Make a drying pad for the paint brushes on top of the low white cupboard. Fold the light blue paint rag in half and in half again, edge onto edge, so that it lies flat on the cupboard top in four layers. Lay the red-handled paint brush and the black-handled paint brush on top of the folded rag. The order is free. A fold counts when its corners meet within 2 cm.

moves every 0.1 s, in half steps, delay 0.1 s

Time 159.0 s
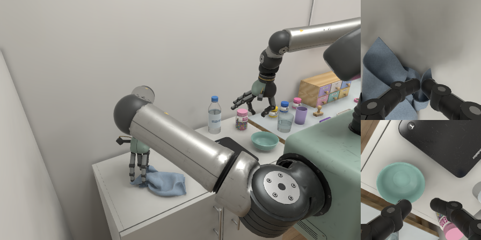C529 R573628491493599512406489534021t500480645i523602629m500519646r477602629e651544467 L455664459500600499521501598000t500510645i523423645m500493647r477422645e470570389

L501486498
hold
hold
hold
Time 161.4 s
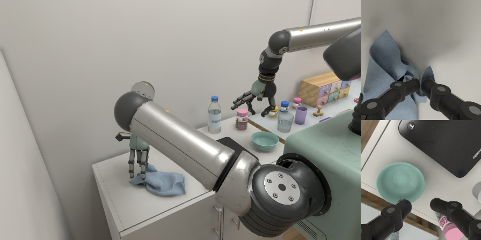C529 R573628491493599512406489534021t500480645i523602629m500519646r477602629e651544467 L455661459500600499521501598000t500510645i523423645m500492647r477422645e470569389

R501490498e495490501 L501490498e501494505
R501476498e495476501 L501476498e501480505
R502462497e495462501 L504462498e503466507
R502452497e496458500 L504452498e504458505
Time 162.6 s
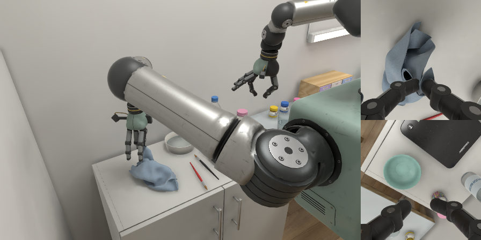C529 R573606491493599512406490534021t500480645i523602629m500519646r477602629e651522467 L455639459500600499521501598000t500510645i523423645m500492647r477422645e470547389

R502462497e495462504 L501462498e503466507
R501476498e494470506 L501476498e502472508
R503490499 L501490498
hold
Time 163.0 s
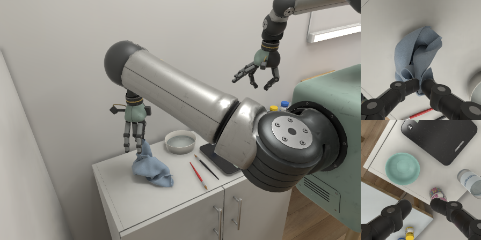C529 R573598491493599512406489534021t500480645i523602629m500519646r477602629e651514467 L455632459500600499521501598000t500510645i523423645m500492647r477422645e470539389

hold
hold
hold
L502496497
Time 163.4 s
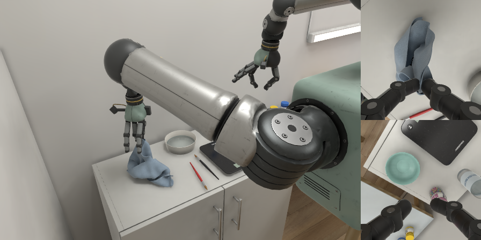C529 R573598491493599512406490534021t500480645i523602629m500519646r477602629e651514467 L455632459500600499521501598000t500509645i523423645m500492647r477422645e470539389

hold
R501498498
hold
hold
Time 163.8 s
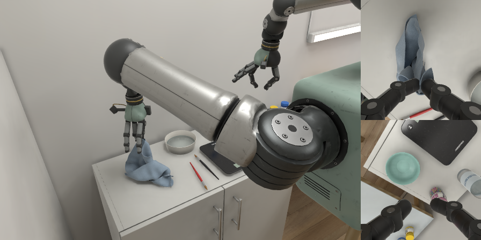C529 R573598491493599512406489534021t500480645i523602629m500519646r477602629e651514467 L455632459500600499521501598000t500509645i523423645m500492647r477422645e470539389

hold
L503480490500494500500
L507460485500486500500
L508440479502478501500
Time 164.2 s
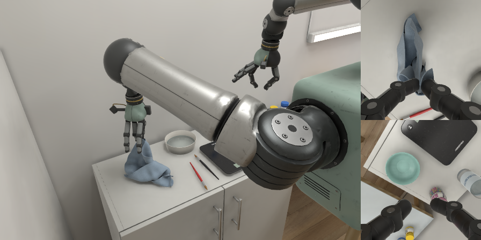C529 R573598491493599512406490534021t500480645i523602629m500519646r477602629e651514467 L455630459500600498519502598000t500509645i523423645m500492647r477422645e470538389

L508430475502472501500
L508428475501472498500e506458478
L508430475501472498500e511454481
L511426474500470500500e516450482
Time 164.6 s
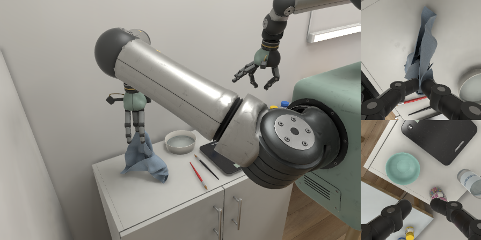C529 R573598491493599512406489534021t500480645i523602629m500519646r477602629e651514467 L457617454500600500501500600000t500509645i523423645m500492647r477422645e469531382

L511428474500468500500e516454482
L512432477500466500500e519456484
L511440478498466499500e520464486
L510448480498466499500e520468491
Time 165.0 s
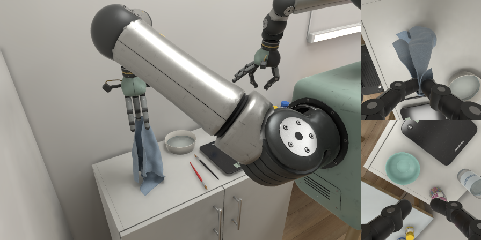C529 R573598491493599512406490534021t500480645i523602629m500519646r477602629e651514467 L459602449500600501476499597000t500509645i523423645m500492647r477422645e472520375

L510454483500466500500e520468491
L509458485500466500500e521470492
L509458485498466499500e521474496
L509460485498466499500e516478496
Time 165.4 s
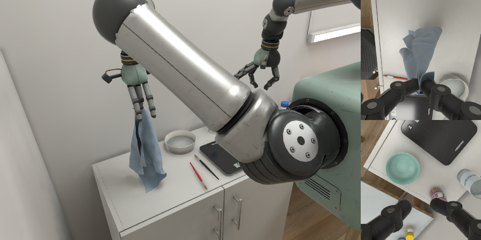C529 R573598491493599512406490534021t500480645i523602629m500519646r477602629e651514467 L460591446500600501452499588000t500509645i523423645m500492647r477422645e476513372

L509462485500466500500e518478494
L508464486500466500500e520478494
L508466486500466500500e523476497
L508468486500466500500e521478496
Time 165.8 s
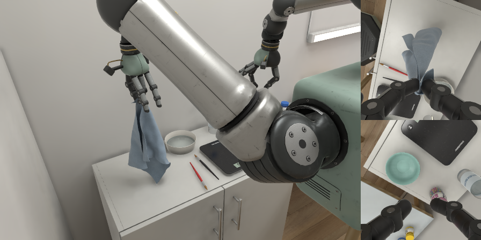C529 R573598491493599512406490534021t500480645i523602629m500519646r477602629e651514467 L462583443500600500431500572000t500509645i523423645m500492647r477422645e479507369

L508472486498466499500e514486499
L507476488498466499500e509492501
L505478491500466500500e512490500
L505482491500466500500e514488499
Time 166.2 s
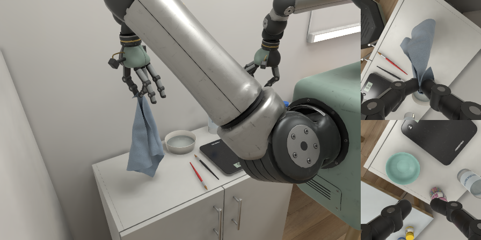C529 R573598491493599512406489534021t500480645i523602629m500519646r477602629e651513467 L463577440500600500414500552000t500509645i523423645m500492647r477422645e482503367

L506484490500466500500e509494501
L505486491500466500500e503498502
L504490493500466500500e506496501
L504494493500466500500e509494501
